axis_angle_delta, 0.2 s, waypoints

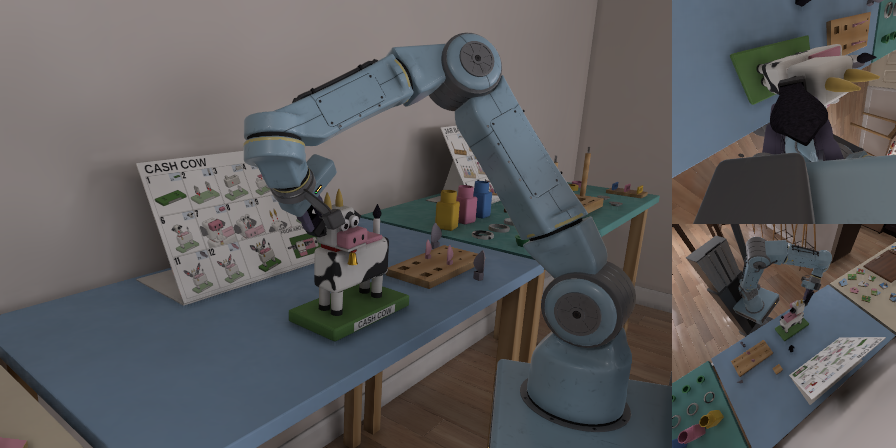R 506 42 210, -4 -64 -77, -35 -71 61, 23. Base. Camera 191 893 461, 29 -92 -27, -95 -31 2

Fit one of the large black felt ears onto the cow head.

position: -0.2 -0.6 -0.5; rotation: -0.03 0.67 -0.74 0.9; gripper: 1.7
base: 0.0 0.0 0.0
